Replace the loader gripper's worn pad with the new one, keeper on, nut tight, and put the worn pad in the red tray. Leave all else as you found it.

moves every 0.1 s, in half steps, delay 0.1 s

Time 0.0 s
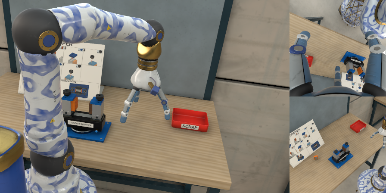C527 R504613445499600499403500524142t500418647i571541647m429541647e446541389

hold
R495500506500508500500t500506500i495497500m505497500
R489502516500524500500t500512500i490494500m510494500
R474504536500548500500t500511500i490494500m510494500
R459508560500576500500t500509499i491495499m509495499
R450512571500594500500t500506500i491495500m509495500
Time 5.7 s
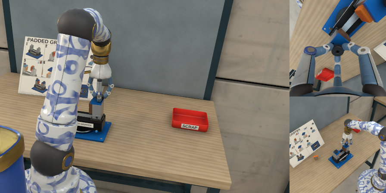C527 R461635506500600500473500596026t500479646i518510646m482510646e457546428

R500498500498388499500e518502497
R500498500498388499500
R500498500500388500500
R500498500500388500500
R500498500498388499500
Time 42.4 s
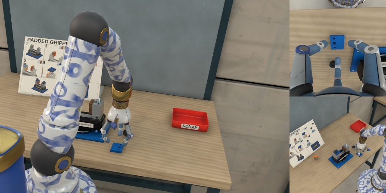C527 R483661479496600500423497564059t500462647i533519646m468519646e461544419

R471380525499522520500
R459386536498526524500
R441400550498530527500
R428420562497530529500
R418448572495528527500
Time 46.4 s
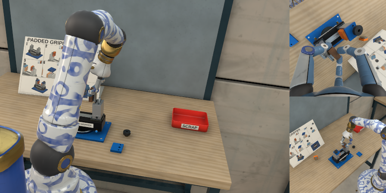C527 R450625507460592505467480592024t500474646i506503639m481520646e460546425

R559414517497524495500t500514494i503502501m509479493
R591432526497528495500t500513495i504502502m507480494
R613462534495534493500t500512495i504502502m506480494
R622490536494540492500t500514495i502501501m508480493
R625512539497548492500t500516494i498499499m512479492
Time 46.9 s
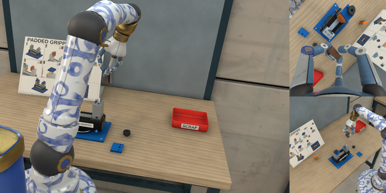C527 R472608514468594511491485598028t500472647i509505641m478517646e466549430

R625524536498556490500t500518493i496498497m515479490
R623534534501562490500i496497497m516479490
R620540535503566490500i497498498
R620546535507570492500i499499500m515478490
R618550535508570494500
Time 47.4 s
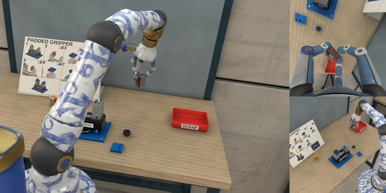C527 R505616523485596523542486590025t500473647i506503638m477517646e475556438

R616554534511568496500
R613558534513566498500
R613560534514562499500i501501501m513479491
R613562534516556500500t501517494
R612564533516548500500
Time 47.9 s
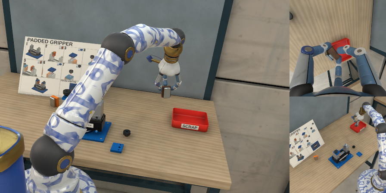C527 R536631532503594535584479550026t500473647i506503639m477517646e485567447

R610566531516542500500t501516494i502501501m512479492
R603566530513534500500t501516494m511480492
R591560526513528500500t501515494i502501501m510480493
R574550521511524499500i502501501
R552540516508520499500t501515494
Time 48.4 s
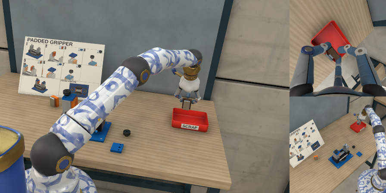C527 R562648540514590542596477518028t500472647i508504640m476516647e498588455

R529528509506512500500
R513516503t501516494i499500499m513481491
R504506501503502500500
Rt501514495i501501501m512483493
Rt501510496i506503503m508488495
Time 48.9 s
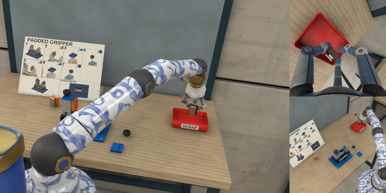C527 R568653541517588544597477509028t500472647i508505640m475515647e500593456

Rt501509497i508504504m507489497
R498502499
R500512500t501510497i503502501m508489496
R500524500
R500540500
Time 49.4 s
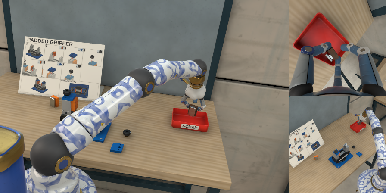C527 R568655541517588544597477509035t500473647i515509644m473516647e500593456

R500550500
R500548500
R500538500
R500522500
R500514500
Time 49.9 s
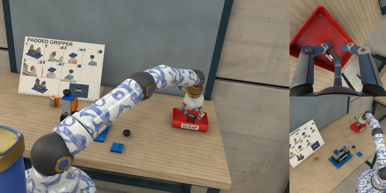C527 R568666541517588544597477509035t500473647i515509643m474516647e501596456

Ri498499499m510488495
Rt501511496i496498498m512486494
Rt501513495i495497497m514484493
Rt501514495i494496497m515482492
Rt500511496i496498498m513486494
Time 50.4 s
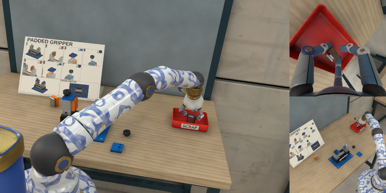C527 R567667541517588544597477509031t500473647i512507641m476517646e501596457

R500506500t500504499i501501501m504495499
Rt500499500i504503502m499500500
Rt500498500i505503502m498500500
Rt500497500i505502501m497500500
R500500500t500497500i504502501m497500500
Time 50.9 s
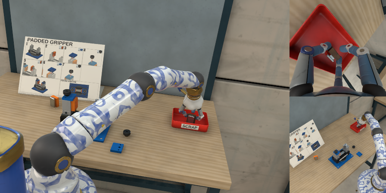C527 R568667541517588544597477509034t500471647i513508642m475519647e501596457

R500496500t500495500i508505502m494501500
R500492500t500490500i516509503m490503500
R501490498t500486500i521512504m487506500
R501484498t500486500i520511503m487506500
R498476499i514508501m492503500
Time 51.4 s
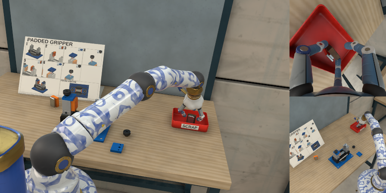C527 R568666541517588544597477509065t500458647i531518646m463523647e501596456

R492460501m497501500
R480446502
R446442504497502500500
R411444508
R386456510497502503500
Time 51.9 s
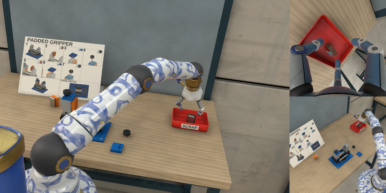C527 R560654542517588543597477509081t500452647i542524646m458525647e492582455

R376470510497502503500
R372482508495504503500
R367488510495504503500
R369494512495504503500
R369498512495504503500e433468495
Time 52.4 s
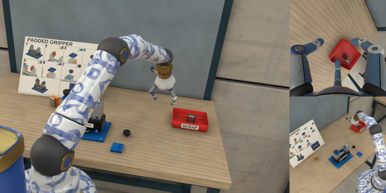C527 R526647545517590541597478506081t500452647i542524646m458525647e471565454

R370500510493506505500
R370502510493506505500
R369506512493506505500
R369506512493506505500
R369508512492506503500
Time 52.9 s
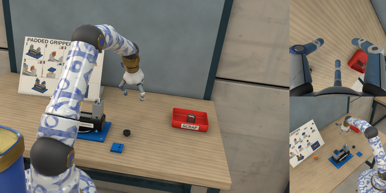C527 R491648548516592535598482502081t500452647i542524646m458525647e453561454

R369508512493506502500
R372510511495506503500
R370512510495506503500
R370514510495506503500
R370514510495506503500
